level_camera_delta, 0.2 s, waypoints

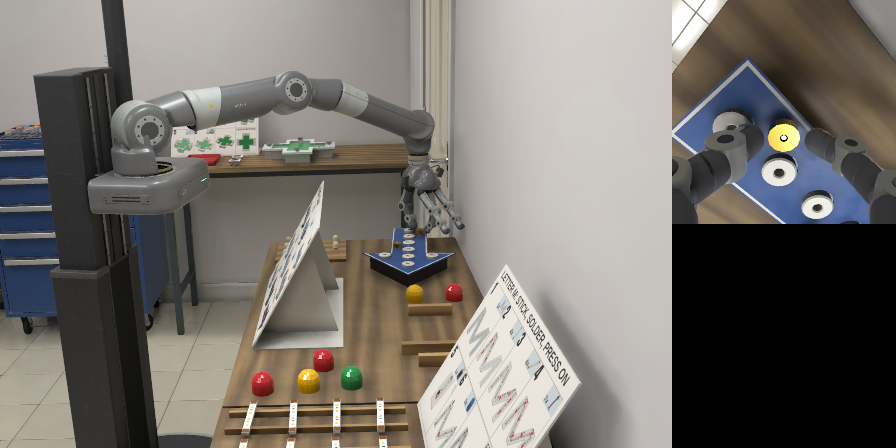R 222 626 2132, 2 100 -2, 65 -3 -76, 31, tips 0 -28 175, 30 124 157, 0 27 178, -30 124 157. Base. Camera 700, -1 28 96, 100 3 0

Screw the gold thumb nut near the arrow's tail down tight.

R500505499500501500494t500503500i500501499m500496500r500499501 B500500500
